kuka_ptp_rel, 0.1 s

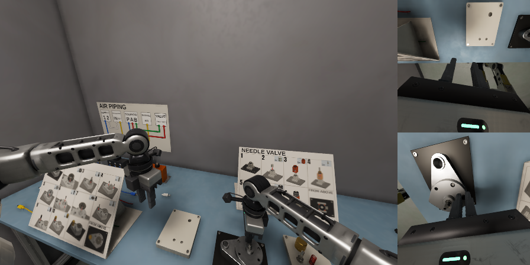R joints 68 -3 -79 59 65 -89 -46, 483 53 70, 0 0 -100, 96 28 0, 9. L joints 104 86 -100 124 93 -92 38, 328 357 213, 0 0 -100, 0 -100 0, 35. Torso joints 468. Base. Camera 121 46 563, 82 47 -33, 49 -87 0

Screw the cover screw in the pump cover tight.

R: PTP_REL {A1 -0.80, A2 -0.16, A3 1.43, A4 0.02, A5 -1.44, A6 -0.75, A7 11.48}
R: GRIP(0.4)
L: GRIP(34.8)
